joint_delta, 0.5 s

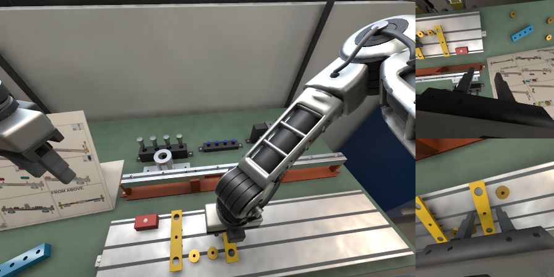R joints 99 17 -129 134 -111 59 121, 231 -74 53, 0 0 -100, 0 -100 0, 48. L joints 119 66 -100 134 -70 96 49, 300 236 270, 0 3 -100, 32 95 3, 46. Torso joints 451. Base. Head -7 46. Camera 120 -10 506, 69 -8 -72, -12 -99 0

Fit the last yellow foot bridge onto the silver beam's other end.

R508504505504510502495452 L494492497507495490518505 B500500500
